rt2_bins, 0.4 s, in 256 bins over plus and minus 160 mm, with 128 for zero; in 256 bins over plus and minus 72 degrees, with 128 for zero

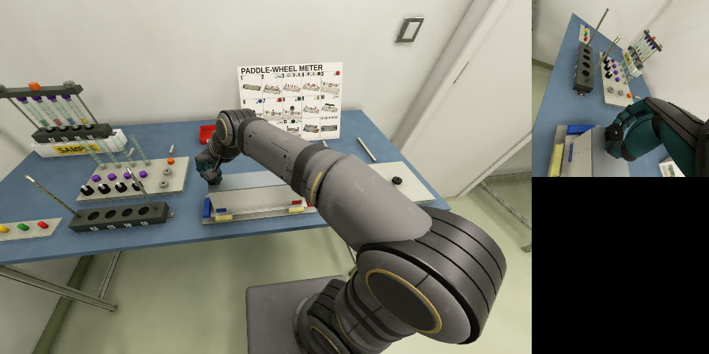R 390 249 139, -2 -1 -100, 67 74 -2, 23, tips 12 21 104, 20 58 105, 5 56 105. Base. Head -7 47. Camera 18 149 529, 68 -8 -73, -12 -99 0

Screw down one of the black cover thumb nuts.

0 128 128 128 127 128 49 231 128 129 128 128 127 127 128 126 128 128 128 128 128 128
